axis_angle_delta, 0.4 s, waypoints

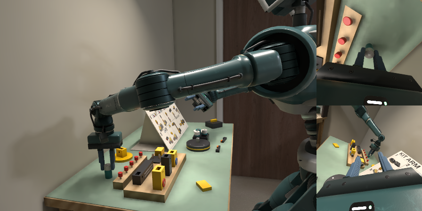R 449 -63 963, 0 100 0, 71 0 71, 51. L 559 364 803, 0 0 -100, 84 55 0, 25. Base. Camera -75 899 1164, 59 -79 -18, -81 -59 -5

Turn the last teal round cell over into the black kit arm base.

right position: 0.0 0.0 0.0; rotation: -0.93 0.02 0.36 0.1
left position: -0.5 -1.5 3.4; rotation: 0.44 0.45 -0.77 0.4; gripper: 0.0
base: 0.0 0.0 0.0
